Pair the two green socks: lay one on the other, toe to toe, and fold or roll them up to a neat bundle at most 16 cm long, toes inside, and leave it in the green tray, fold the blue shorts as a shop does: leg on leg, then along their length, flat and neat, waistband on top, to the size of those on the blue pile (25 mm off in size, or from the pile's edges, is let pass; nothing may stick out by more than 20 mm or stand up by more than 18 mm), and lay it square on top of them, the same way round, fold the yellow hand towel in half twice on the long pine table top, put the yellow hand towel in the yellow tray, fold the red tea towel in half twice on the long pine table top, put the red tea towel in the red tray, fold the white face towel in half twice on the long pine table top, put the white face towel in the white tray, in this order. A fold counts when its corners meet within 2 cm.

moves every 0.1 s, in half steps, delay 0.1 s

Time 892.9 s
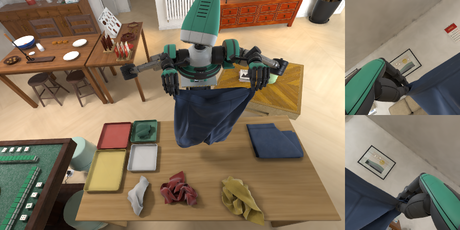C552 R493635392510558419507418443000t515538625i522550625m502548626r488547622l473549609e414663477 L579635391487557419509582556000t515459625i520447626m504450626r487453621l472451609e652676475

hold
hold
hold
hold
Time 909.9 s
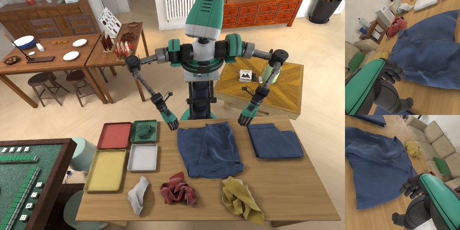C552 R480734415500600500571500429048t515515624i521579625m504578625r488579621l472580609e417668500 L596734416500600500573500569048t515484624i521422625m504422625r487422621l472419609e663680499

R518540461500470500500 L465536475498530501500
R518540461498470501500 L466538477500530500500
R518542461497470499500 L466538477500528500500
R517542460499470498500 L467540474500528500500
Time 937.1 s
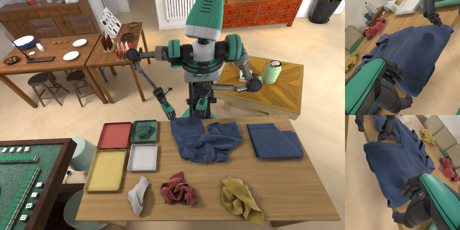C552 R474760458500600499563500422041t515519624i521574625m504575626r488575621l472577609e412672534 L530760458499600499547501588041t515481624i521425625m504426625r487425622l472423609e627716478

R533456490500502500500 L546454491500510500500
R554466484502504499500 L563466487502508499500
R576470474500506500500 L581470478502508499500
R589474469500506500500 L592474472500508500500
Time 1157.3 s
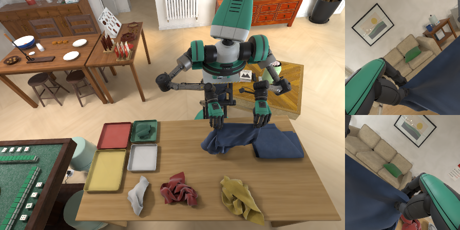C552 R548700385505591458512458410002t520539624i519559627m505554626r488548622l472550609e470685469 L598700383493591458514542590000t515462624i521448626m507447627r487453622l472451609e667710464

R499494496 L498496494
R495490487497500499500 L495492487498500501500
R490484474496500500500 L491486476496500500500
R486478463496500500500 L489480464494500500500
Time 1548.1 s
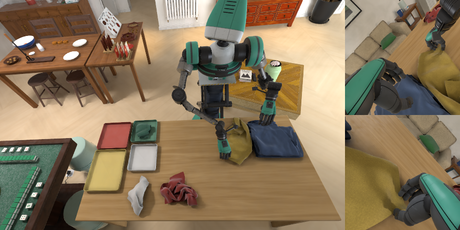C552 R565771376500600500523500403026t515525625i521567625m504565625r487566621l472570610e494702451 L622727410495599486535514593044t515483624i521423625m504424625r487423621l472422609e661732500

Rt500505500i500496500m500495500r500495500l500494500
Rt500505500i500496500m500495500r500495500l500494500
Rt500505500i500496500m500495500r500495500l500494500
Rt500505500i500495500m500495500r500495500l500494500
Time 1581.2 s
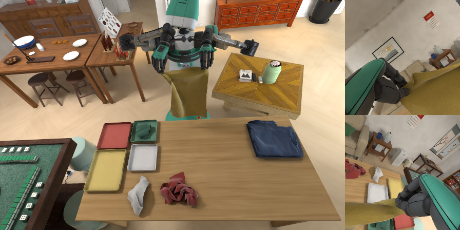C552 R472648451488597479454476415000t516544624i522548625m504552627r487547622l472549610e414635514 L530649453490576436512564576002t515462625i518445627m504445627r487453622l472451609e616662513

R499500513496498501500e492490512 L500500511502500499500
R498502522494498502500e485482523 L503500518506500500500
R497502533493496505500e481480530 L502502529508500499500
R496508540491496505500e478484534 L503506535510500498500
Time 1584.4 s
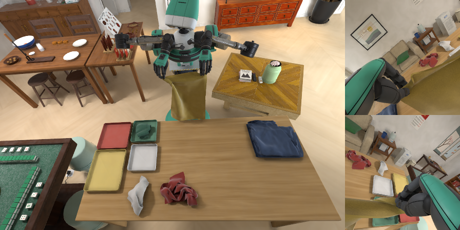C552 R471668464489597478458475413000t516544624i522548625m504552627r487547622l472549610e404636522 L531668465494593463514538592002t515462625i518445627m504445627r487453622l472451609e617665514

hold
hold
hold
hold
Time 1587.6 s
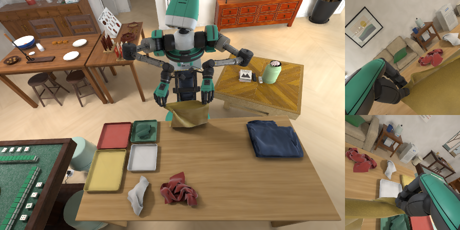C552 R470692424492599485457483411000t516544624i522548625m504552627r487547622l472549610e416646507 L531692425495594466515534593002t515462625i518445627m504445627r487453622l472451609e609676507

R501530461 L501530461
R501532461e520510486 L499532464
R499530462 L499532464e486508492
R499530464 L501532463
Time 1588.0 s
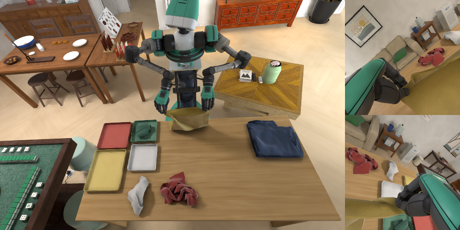C552 R470699416492599485457483411000t516544624i522548625m504552627r487547622l472549610e420649504 L531699417495594466515534593002t515462625i518445627m504445627r487453622l472451609e606679505

R497530465 L501530463
R499534464 L500534466
R499532464 L499532464
R499532464 L499534464
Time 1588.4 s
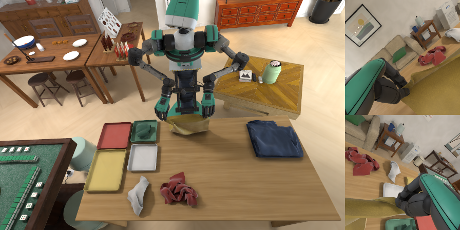C552 R470706408492599485457483411000t516544624i522548625m504552627r487547622l472549610e425652500 L531706409495594466515534593002t515462625i518445627m504445627r487453622l472451609e602681503

R499532464 L500534466
R499534468 L501532468
R500528472 L500528472
R500522477 L500524477
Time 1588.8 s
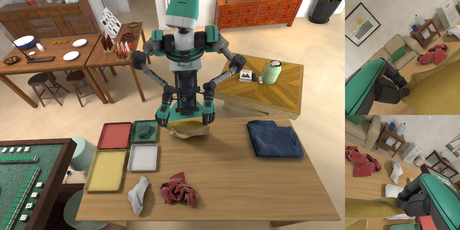C552 R470713401492599485457483411000t516544624i522548625m504552627r487547622l472549610e430657497 L531713401495594466515534593002t515462625i518445627m504445627r487453622l472451609e597683501

R499516485 L500516483
R499510492 L501508491
L499502498
R500500500
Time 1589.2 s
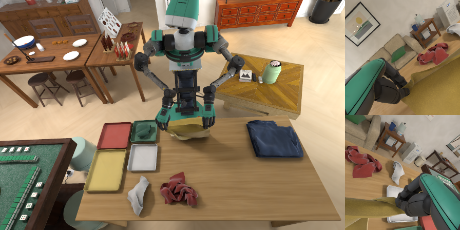C552 R470717397492599485457483411000t516544624i522548625m504552627r487547622l472549610e433660496 L531716398495594466515534593002t515462625i518445627m504445626r487453622l472451609e595685500

L500500500
hold
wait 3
R500500504 L502500506
R501502508 L502502512
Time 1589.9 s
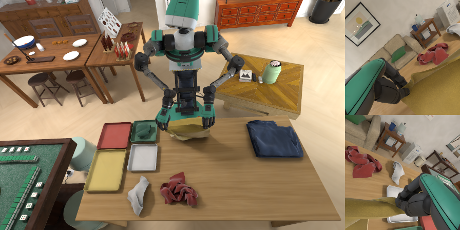C552 R470717397492599485457483411000t516544624i522548625m504552627r487547622l472549610e433661496 L530717398495594466515535593002t515462625i518445627m504445626r487453622l472451609e595685500

R506506515500498500500 L504504518502498499500
R508508521500496500500 L507506525e518498508
R508512527500496500500 L508510533503496501500e524500512
R507514531500496500500 L508516540
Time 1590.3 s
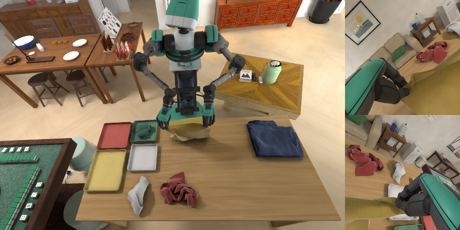C552 R471718401493598484459483411000t516544624i522548625m504552627r487547622l472549610e431660496 L532718402495594466514534593002t515462625i518445627m504445626r487453622l472451609e597685501

R509516535500494500500e478494508 L509518541502496499500
R506518534500494500500e479494508 L510516539504496499500
R508518533500494500500 L508518538
R506520534500494500500 L505518537504498499500
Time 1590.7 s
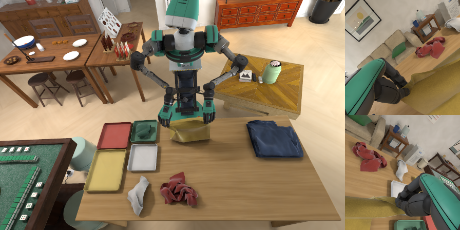C552 R472722408493598484462482409000t516544624i522548625m504552627r487547622l472549610e427660498 L534722411496595468511532594002t515462625i518445627m504445626r487453622l472451609e603687505

R506520534502494499500 L505520537504496499500
R504520533502494499500 L503522537
R506522532500492500500 L505522537504498500500
R503524531500492500500 L505522537504496500500
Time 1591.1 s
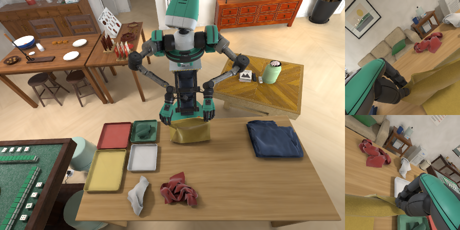C552 R474726415494598484466483407000t516544624i522548625m504552627r487547622l472549610e422661500 L535726419497595469509531595002t515462625i518445627m504445626r487453622l472451609e606689508

R503526531500492500500 L504524535504496499500e513502512
R503526531500494500500 L504526535504498499500
R503528531500492500500 L502528533504498500500
R501530532502492499500e486504507 L504530533504498500500
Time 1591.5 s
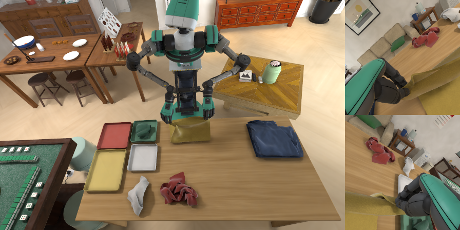C552 R475732421495598483472482406000t516544624i522548625m504552627r487547622l472549610e419662502 L535732426498596472507528596002t515462625i518445627m504445626r487453622l472451609e609691511

R502530529502492499500 L501528532504498500500
R502530529500492500500 L501530532506496498500
R500532528500494500500 L500530530506496498500
R500530528500494500500 L500532530
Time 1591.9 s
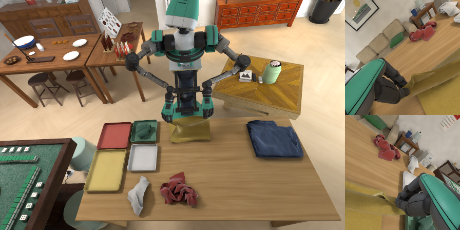C552 R475739428496598483477483404000t516544624i522548625m504552627r487547622l472549610e416664503 L536738433499597475505525597002t515462625i518445627m504445626r487453622l472451609e611693514

R500532528500492500500 L498532529504498500500
R498532529500492500500 L500532528504498500500
R499534526500492500500 L499534526504498500500
R499536526500492500500e493510505 L499534526504498500500
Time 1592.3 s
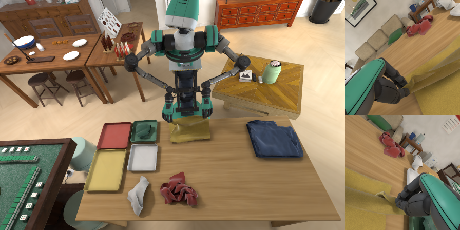C552 R475745433497598483482482403000t516544624i522548625m504552627r487547622l472549610e413667505 L536745439499598478503522597002t515462625i518445627m504445626r487453622l472451609e612696516

R498538524500494500500 L498536524506498500500
R498536522500494500500 L500536522
R498534522500494500500 L499532520504498499500e499506503
R498526518500494500500 L497526516
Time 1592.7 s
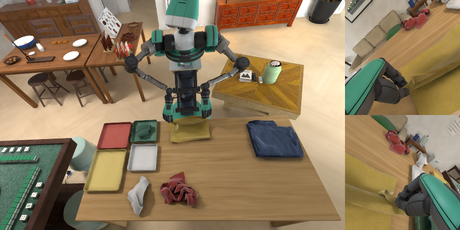C552 R475754439498598483487483402000t516544624i522548625m504552627r487547622l472549610e411670506 L536753444499598481502519598002t515462625i518445627m504445626r487453622l472451609e612699518

R498518511 L499518509502498499500
R498512505500498500500 L500514506
R499504503
hold
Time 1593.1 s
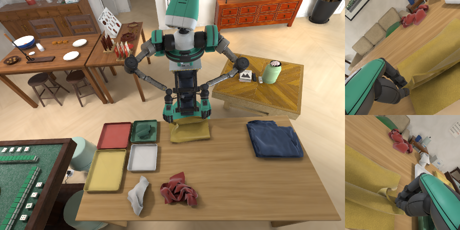C552 R475757441498598483490482402000t516544624i522548625m504552627r487547622l472549610e411672507 L535757446500598482501518598002t515462625i518445627m504446626r487453622l472451609e611700518

hold
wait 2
R500500500500502500500 L501500502
R499502503500504500500 L501504504
R500506506502508499500 L500508506503498501500
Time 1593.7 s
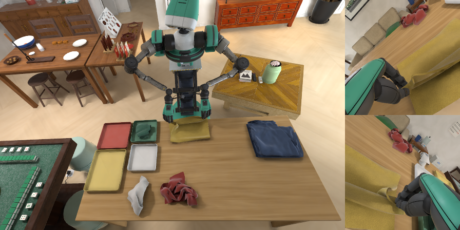C552 R475757441498598483489482402000t516544624i522548625m504552627r487547622l472549610e411672507 L535757446500598482501518598002t515462625i518445627m504446626r487453622l472451609e611700518

R499510509503512501500 L499512509
R498514511503516501500 L499514509502496499500
R498514511502520499500e515508490 L500516511502496499500
R498514511502522499500 L502518510502496499500
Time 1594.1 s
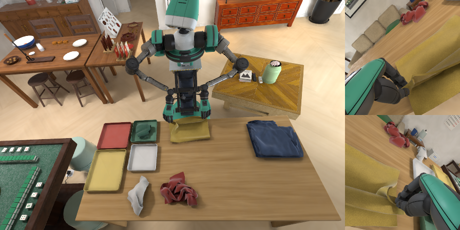C552 R474760443497599484479484403000t516544624i522548625m504552627r487547622l472549610e412674506 L535760448500599484499516599002t515462625i518445627m504446626r487453622l472451609e611701518

R498516511502524499500 L502518512503496501500
R500516511502524499500 L500518511504496500500
R499516509504526500500 L500516511
R497518510504528500500 L499516509504498499500
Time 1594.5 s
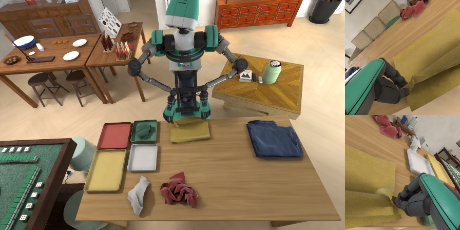C552 R474763445495599487463486408000t516544624i522548625m504552627r487547622l472549610e416677504 L535764450500599486496514599002t515462625i518445627m504445626r487453622l472451609e610703519

R497516510504528499500 L501516508504498500500
R497514510504524499500e519512493 L500514506504498500500
R498510507502520499500e517508494 L501510504
R498508505500516500500e513506495 L501506504502498499500
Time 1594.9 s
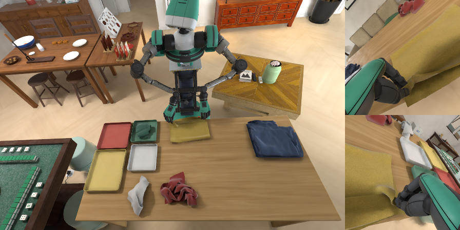C552 R474766447494599491446489417000t516544624i522548625m504552627r487547622l472549610e420681502 L535767452500599489495511599002t515463625i518445627m504445626r487453622l472451609e610704519

R499506503502510499500 L501504504
R498502501
R498500501500502500500
hold
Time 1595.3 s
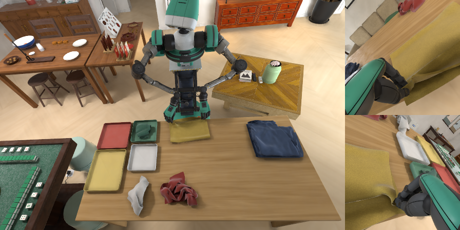C552 R473768448494599492441490420000t516544624i522548625m504552627r487547622l472549610e422682501 L535768452501599489494511599002t515463625i518445627m504445626r487453622l472451609e609704519

R500500500
hold
L501500502
R499500503500498500500
R498500507498496501500 L501500504
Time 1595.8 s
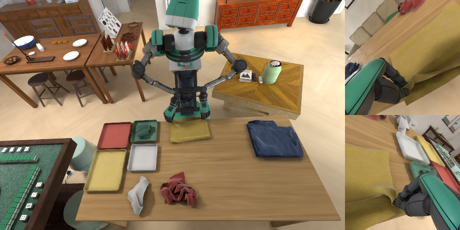C552 R474768448494599492440490420000t516544624i522548625m504552627r487547622l472549610e422682501 L535768453500599489495511599002t515463625i518445627m504445626r487453622l472451609e609704519

R497500510499496503500 L500502506
R497502514499494503500 L500502506498500501500
R497504516498494501500 L501502508497500499500
R497504516498494501500 L501504508497500499500
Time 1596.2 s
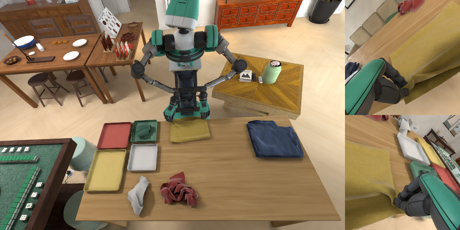C552 R473768450493599490444488418000t516544624i522548625m504552627r487547622l472549610e421682502 L535768454500599488495512599002t515463625i518445627m504445626r487453622l472451609e610705520

R497504514498492501500 L499504509497500499500
R496504512499492503500 L500502506
R496502512499494503500 L500500506498500501500
R497502510
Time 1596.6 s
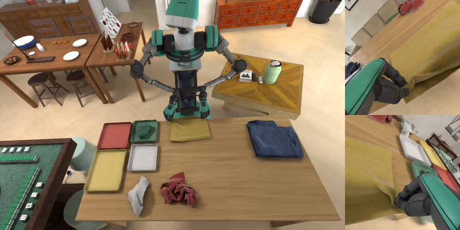C552 R473769453493599489448487415000t516544624i522548625m504552627r487547622l472549610e419682503 L535769455501599487495513599002t515462625i518445627m504445626r487453622l472451609e610705521

L501500502
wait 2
Lr500500499
Lt502483493i502511496m500503497r500495500l499495501
Lt501500498i502495500m500493499r500487500l499488501
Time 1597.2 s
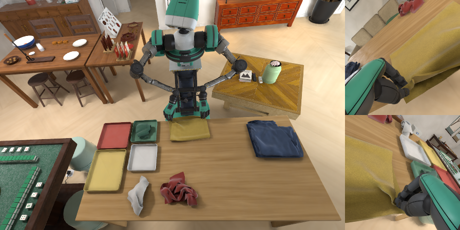C552 R473769454493599488449486415000t516544624i522548625m504552627r487547622l472549610e418682503 L535769456500599486495514599002t515462625i518445627m504445626r487453622l472451609e610705521

Lt500512499i503485500m500487499r499480500l499480501
Lt500514500i501486499m500487499r500483500l500485500
Lt499515500i501487498r501489500l501492499
R501500502 Lt500506500i500496499l502495499
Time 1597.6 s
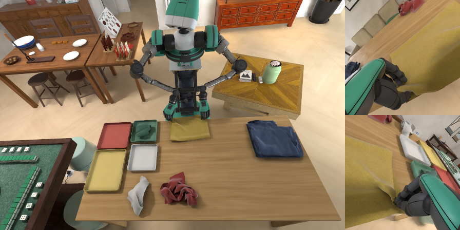C552 R472769454493599488449486415000t516544624i522548625m504552627r487547622l472549610e418682503 L535769456501599486495514599026t515473624i521433626m504432625r487433622l471432610e610705521

Lt500501500m500499500
hold
L501498502i500501500
hold
L501496502
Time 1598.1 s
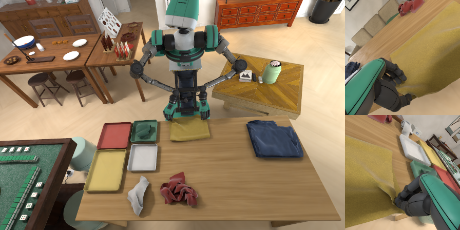C552 R472769454493599488449486415000t516544624i522548625m504552627r487547622l472549610e418682503 L535769456500599486495514599031t515476624i521430625m504430625r488431622l473428610e610705521

hold
L500496500
hold
hold
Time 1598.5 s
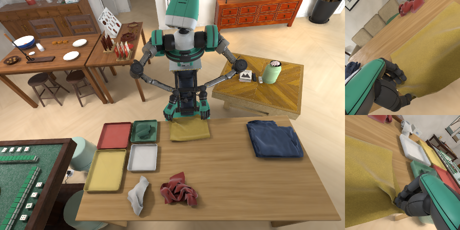C552 R473769454493599488449486415000t516544624i522548625m504552627r487547622l472549610e418682503 L535768456500599486495514599031t515476624i521431625m504430625r488431622l473428610e610705521

L501498502
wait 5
L500496500
L500494500
L500488500
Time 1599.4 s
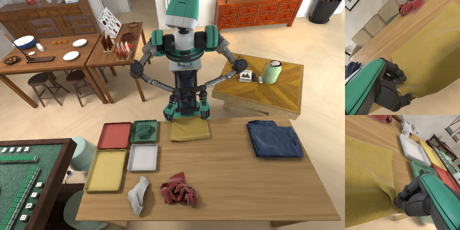C552 R473769454493599488449486415000t516544624i522548625m504552627r487547622l472549610e418682503 L535768456500599486495514599031t515476624i521431625m504430625r488431622l473428610e611705521

L500484500e504490494
L501478502e506486493
L503474501
L502470499
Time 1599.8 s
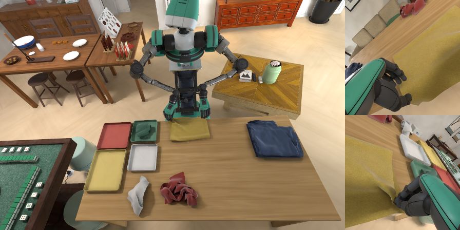C552 R473769454493599488449486415000t516544624i522548625m504552627r487547622l472549610e418682503 L535764456500599486495514599031t515476624i521431625m504430625r488431622l473428610e612703521

L502472499
L501476502
L501480502
L502486499
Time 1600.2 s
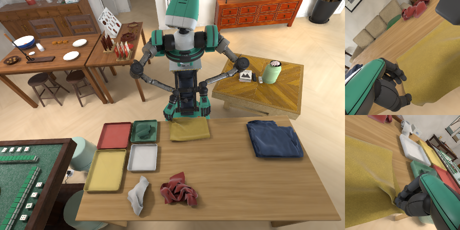C552 R473769454493599488449486415000t516544624i522548625m504552627r487547622l472549610e418682503 L536758456500599486495514599031t515476624i521431625m504430625r488431622l473428610e613701520

L501492497
L500496500
hold
hold
